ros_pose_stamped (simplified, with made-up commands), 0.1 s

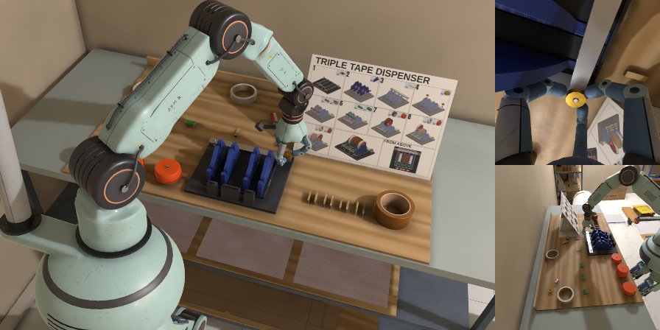R 461 -277 38, 0 0 -100, 98 -21 0, 30, tips 0 -26 132, 19 10 131, -13 17 132. Base. Camera -612 -478 1035, 69 21 -69, 32 -95 3
pose: {position: {x: 0.4607, y: -0.2766, z: 0.0384}, orientation: {x: 0.776, y: 0.630, z: 0.000, w: 0.001}}
gripper: {position: 0.0299}
thumb: {thumb_x: 0.0000, thumb_y: -0.0259, thumb_z: 0.1325}
index: {index_x: 0.0186, index_y: 0.0104, index_z: 0.1307}
middle: {middle_x: -0.0133, middle_y: 0.0170, middle_z: 0.1317}
base: {forward: 0.0000, left: 0.0000, turn_left: 0.000}

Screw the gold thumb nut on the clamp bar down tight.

pose: {position: {x: 0.4591, y: -0.2764, z: 0.0406}, orientation: {x: 0.734, y: 0.680, z: 0.000, w: 0.001}}
gripper: {position: 0.0305}
thumb: {thumb_x: 0.0000, thumb_y: -0.0256, thumb_z: 0.1325}
index: {index_x: 0.0188, index_y: 0.0104, index_z: 0.1309}
middle: {middle_x: -0.0154, middle_y: 0.0170, middle_z: 0.1317}
base: {forward: 0.0000, left: -0.0001, turn_left: 0.000}
